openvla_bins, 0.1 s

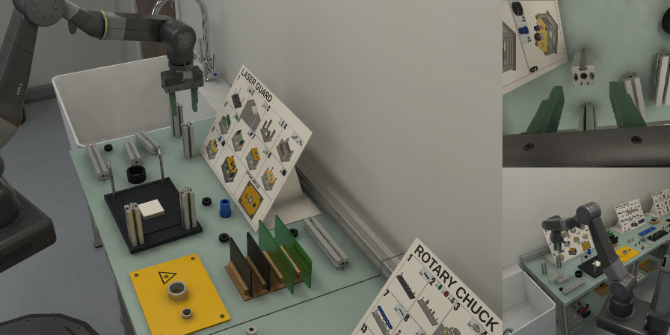R -193 -169 1796, 1 82 57, -92 22 -31, 50. Base. Camera 1923, -1 -82 -57

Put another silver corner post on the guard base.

128 131 130 128 128 128 106 128 128 128
